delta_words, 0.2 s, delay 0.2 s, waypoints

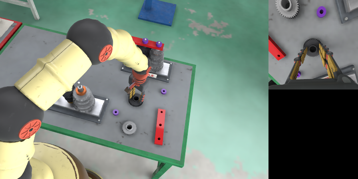R 81 971 559, 0 100 0, -78 0 62, 49. Base. Camera 1007, 6 85 53, 100 -7 0

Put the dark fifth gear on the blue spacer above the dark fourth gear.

R up 1 near 1 tipaway 0 close 24 B500501500
